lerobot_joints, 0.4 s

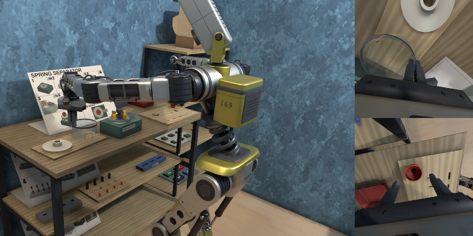R joints 86 44 -88 46 -92 88 -92, 565 -427 103, 0 0 -100, -100 -7 0, 79. L joints 80 30 -83 52 82 -86 140, 588 270 64, 0 0 -100, 88 47 0, 4. Torso joints 384. Base. Camera -536 1004 573, 56 -76 -33, -79 -61 8
{"right_j1.pos": 86.1, "right_j2.pos": 44.2, "right_j3.pos": -87.6, "right_j4.pos": 45.7, "right_j5.pos": -91.7, "right_j6.pos": 87.9, "right_j7.pos": -92.5, "right_grip.pos": 72, "left_j1.pos": 80.0, "left_j2.pos": 30.4, "left_j3.pos": -82.8, "left_j4.pos": 52.0, "left_j5.pos": 81.9, "left_j6.pos": -86.2, "left_j7.pos": 139.6, "left_grip.pos": 4, "t1.pos": 384.4, "forward.pos": 0.0, "left.pos": 0.0, "turn_left.pos": 0.0}

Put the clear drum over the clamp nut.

{"right_j1.pos": 86.1, "right_j2.pos": 44.2, "right_j3.pos": -87.6, "right_j4.pos": 45.7, "right_j5.pos": -91.7, "right_j6.pos": 87.9, "right_j7.pos": -92.5, "right_grip.pos": 72, "left_j1.pos": 82.7, "left_j2.pos": 28.0, "left_j3.pos": -82.0, "left_j4.pos": 50.5, "left_j5.pos": 82.3, "left_j6.pos": -89.5, "left_j7.pos": 124.5, "left_grip.pos": 0, "t1.pos": 384.4, "forward.pos": 0.0, "left.pos": 0.0, "turn_left.pos": 0.0}
